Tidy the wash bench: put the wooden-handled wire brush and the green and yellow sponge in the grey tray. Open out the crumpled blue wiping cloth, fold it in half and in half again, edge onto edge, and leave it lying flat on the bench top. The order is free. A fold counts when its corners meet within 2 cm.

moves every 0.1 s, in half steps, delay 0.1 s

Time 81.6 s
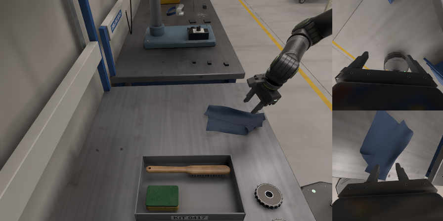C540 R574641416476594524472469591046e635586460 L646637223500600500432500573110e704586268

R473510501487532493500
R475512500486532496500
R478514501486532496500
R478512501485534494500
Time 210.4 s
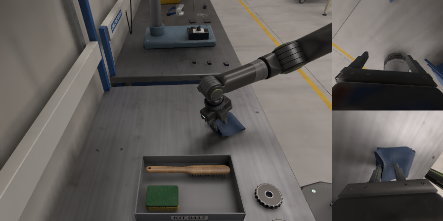C540 R546655406527595515583469546042e600591421 L647649222500600500432500573110e704597268

R518506508503500496513
R519504510
R518506508
R515506508
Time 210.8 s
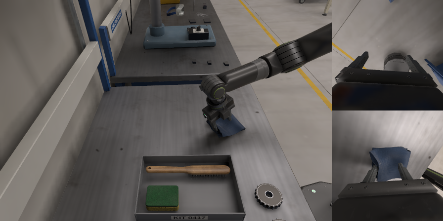C540 R548654407527595516583468546060e602591423 L647649222500600500432500573110e704597268

hold
hold
R513506507497500504510
R516506509494500510517
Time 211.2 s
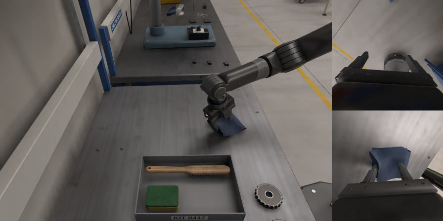C540 R549654408527595516583469546060e602592425 L646649222500600500432500573110e704597268

R517506511492500514500
R516508509491502516514
R512510505490502515500
R510510501492500514504
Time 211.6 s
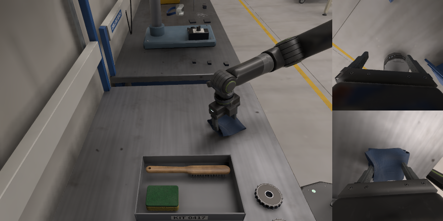C540 R552655409515599509586483548080e608593436 L647649223500600500432500573110e704597268

R510508501494500510500
R511506503495500507500
R509504504497500504500
R509502504499500503505
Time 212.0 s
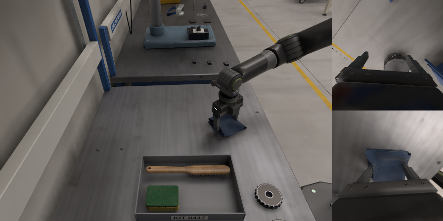C540 R553656410506600504587493549084e613593443 L646649222500600500432500573110e704597268

R509502504
hold
hold
hold
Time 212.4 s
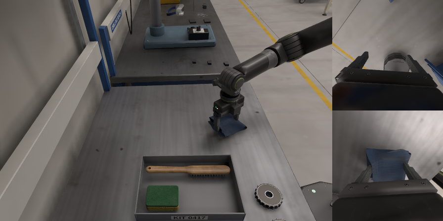C540 R553657410505600503587494549090e614593445 L646649222500600500432500573110e704597268

hold
R506502503500500500500
R506504503497500504500
R505504502498500505500
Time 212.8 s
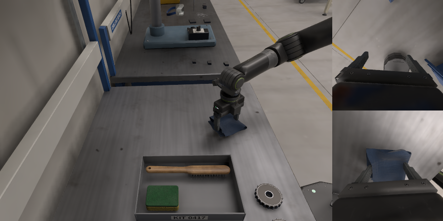C540 R553657410504600502587495549090e614593445 L646649222500600500432500573110e704597268

R505502502497500504506
R503502501
R497502499501502502513
R496502497
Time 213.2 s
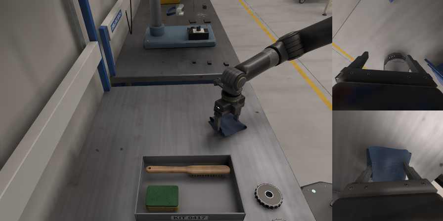C540 R553657410501600501587499549089e615592447 L646649223500600500432500573110e704597268

R496500497500500500521
R496500497
R496500497498500501500
hold
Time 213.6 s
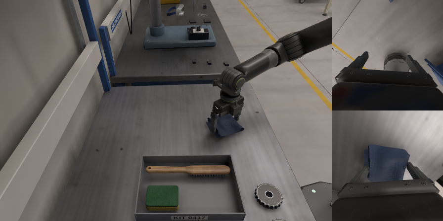C540 R551657409500600500587500549110e615593446 L646649222500600500432500573110e704597268

hold
R503498501501500502500
hold
hold
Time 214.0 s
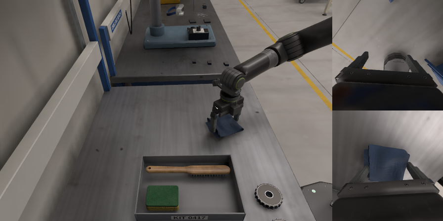C540 R551657409499600500587501549110e615593446 L646649222500600500432500573110e704597268

R504494500
R504486500
R502478499
R499474498
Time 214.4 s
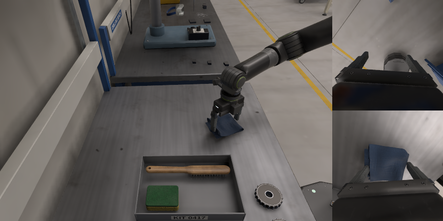C540 R551656409499600500587501549110e615592446 L646649222500600500432500573110e704597268

R499468498
R499462498
R502460499
R502464499
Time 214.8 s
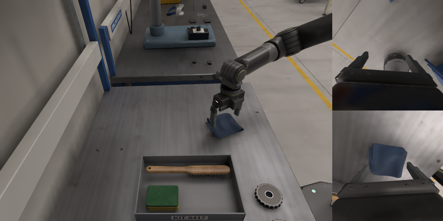C540 R550648409499600500587501549110e613589448 L646649222500600500432500573110e704597268

R503478501
hold
hold
hold
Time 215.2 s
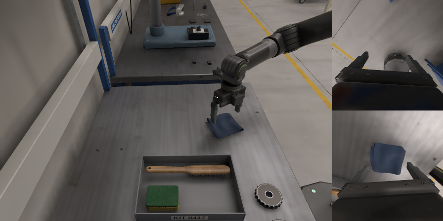C540 R550645409499600500587501549110e612586450 L646649222500600500432500573110e704597268

R519502497500506500460
R535508493500512500460
R542510493500512500460
R539510492500512500500
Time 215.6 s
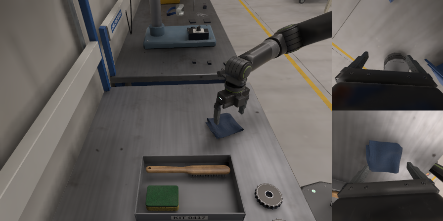C540 R555646408499600500590500544110e614587451 L646649222500600500432500573110e704597268

R539512492500514500500
R536512492500512500460
R533514493500510500460
R525518496500508500460
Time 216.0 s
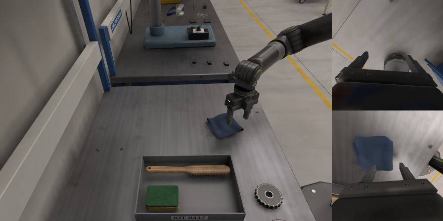C540 R562649406499600500594500535060e618590453 L646649222500600500432500573110e704597268

R514522497500504500460
R505522497500502500468
R499518498
R495514498
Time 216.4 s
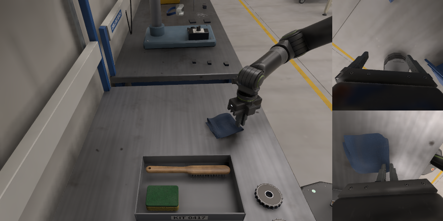C540 R565655405500600501595500532003e621593452 L646649222500600500432500573110e704597268

R495510498
R497508499
R500504500
R503498501
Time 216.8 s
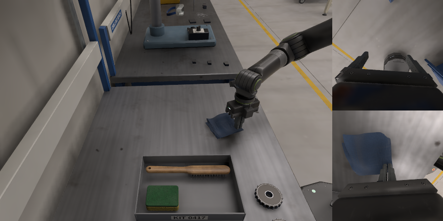C540 R563657405500600500595500532003e621595450 L646649222500600500432500573110e704597268

R500484504
R497468511
R492460523
R487458534
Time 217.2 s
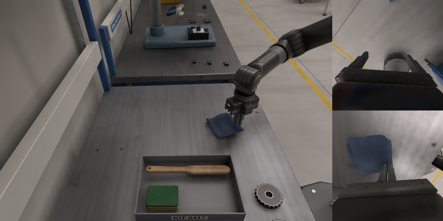C540 R562653406500600501595500532003e620593452 L646649222500600500432500573110e704597268

R486462537
R486468533
R493480520
hold
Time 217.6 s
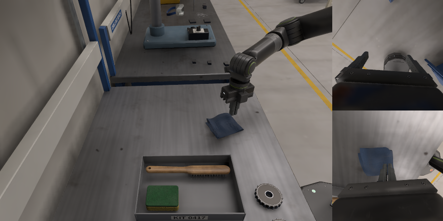C540 R558645414499600501595500532003e617583458 L646649223500600500432500573110e704597268

hold
hold
R504508511
R505520522
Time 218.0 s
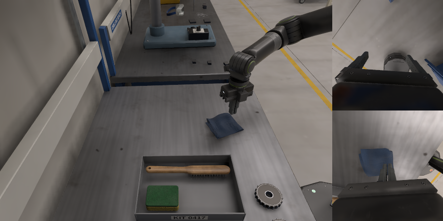C540 R558645414500600500595500532003e617582459 L646649222500600500432500573110e704597268

R506524524
R503524519
R503522510
R503518501
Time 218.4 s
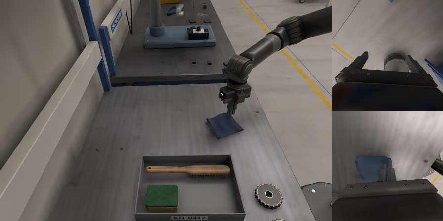C540 R559651419500600500595500532003e619583460 L646649223500600500432500573110e704597268

R499516498500500500500
R499514498
R500512500
R500510500
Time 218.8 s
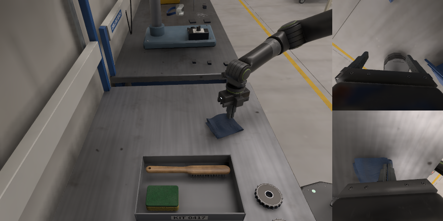C540 R558655419500600500595500532003e619586458 L646649222500600500432500573110e704597268

R500506500
R502498499
R502482499
R502468499
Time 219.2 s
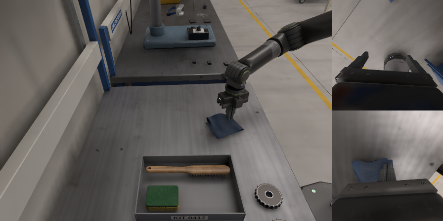C540 R558656418500600500595500532003e619588457 L646649222500600500432500573110e704597268

R504460500
R506458499
R507458496
R507462496
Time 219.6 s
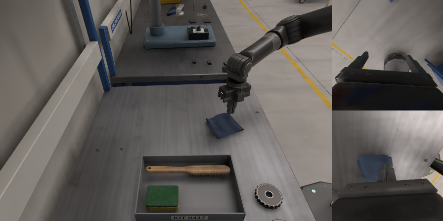C540 R558648418500600500595500532003e618582460 L646649222500600500432500573110e704597268

R505476497
hold
R503498501
hold
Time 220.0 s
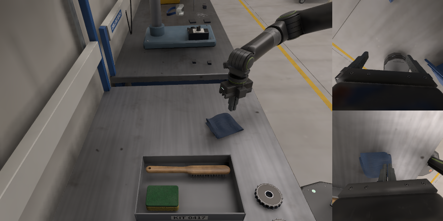C540 R559644418500600500595500532003e617578462 L646649222500600500432500573110e704597268

R503502501
R505516504
R507532508
R507538508
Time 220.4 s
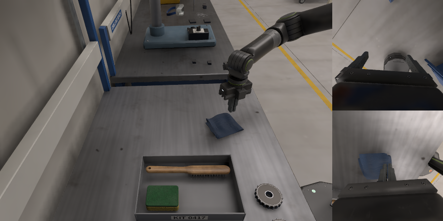C540 R559647418500600500595500532003e617580461 L646649222500600500432500573110e704597268

R507534505
R504524503
R500518500
R496510497
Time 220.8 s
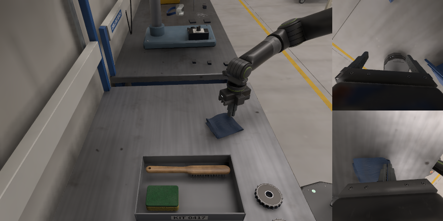C540 R559654419500600500595500532003e620585459 L646649222500600500432500573110e704597268

R495506496
R496506497
R497506499
R500504500
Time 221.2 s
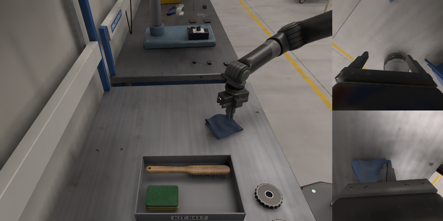C540 R558656419500600500595500532003e619587457 L646649222500600500432500573110e704597268

R503498501
R503482501
R504468500
R505460497
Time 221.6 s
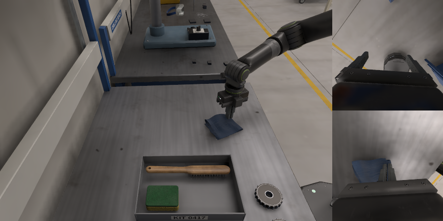C540 R557654419500600500595500532003e619587457 L646649222500600500432500573110e704597268

R507456496
R508458498
R508462498
R505476497
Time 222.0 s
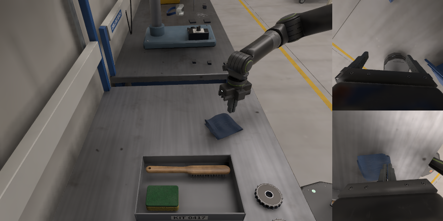C540 R558646418500600500595500532003e617581461 L646649222500600500432500573110e704597268

hold
hold
hold
R517480486500500500540
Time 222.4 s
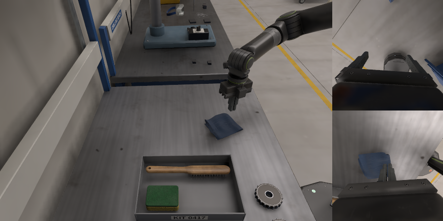C540 R558644418500600500595500532003e617578462 L646649222500600500432500573110e704597268

R529462470500500500540
R536454462500500500540
R541450457500500500540
R541448457500500500540
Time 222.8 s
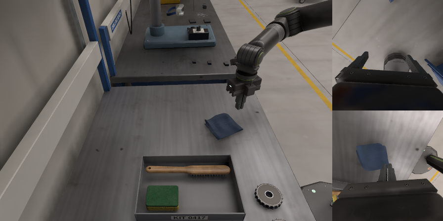C540 R564636411500600500595500532008e616576463 L646649222500600500432500573110e704597268

R541446457500500500540
R540446456500500500540
R540448456500500500540
R542448456499500498540
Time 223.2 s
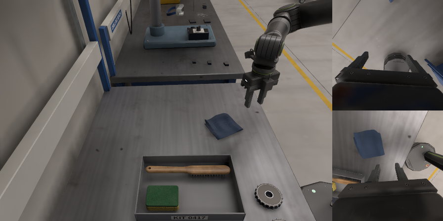C540 R573625401499600501595500532045e614572463 L646649222500600500432500573110e704597268

R541450457499500498537
R532458467
R523470476
R514484488
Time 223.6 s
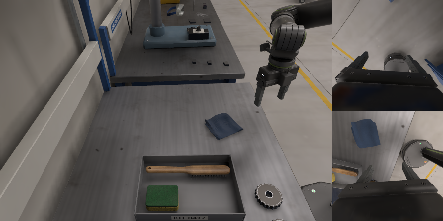C540 R580615393500600501595500532083e610572459 L646649222500600500432500573110e704597268

R508494498
hold
hold
hold
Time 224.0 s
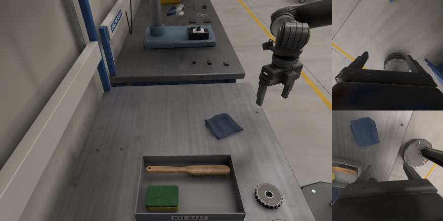C540 R581614392500600500595500532089e609573458 L646649223500600500432500573110e704597268

hold
hold
hold
hold
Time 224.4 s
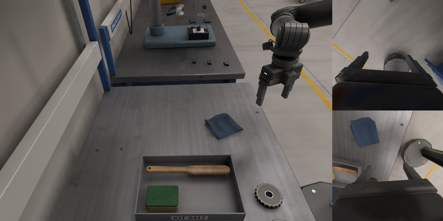C540 R581614392500600500595500532089e609573458 L646649222500600500432500573110e704597268

hold
hold
hold
hold
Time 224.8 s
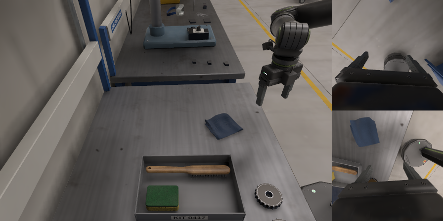C540 R581614392500600500595500532089e609573458 L646649222500600500432500573110e704597268

hold
hold
hold
hold
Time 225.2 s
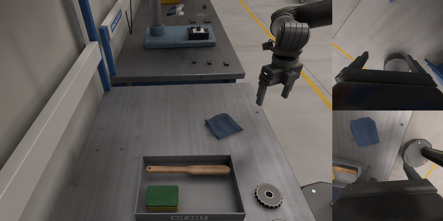C540 R581614392500600500595500532089e609573458 L646649222500600500432500573110e704597268

hold
hold
hold
hold
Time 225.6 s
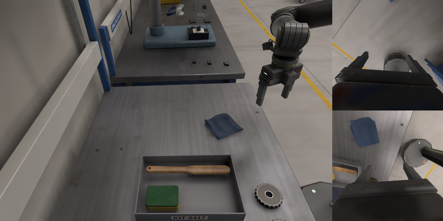C540 R581614392500600500595500532089e609573458 L646649222500600500432500573110e704597268

done
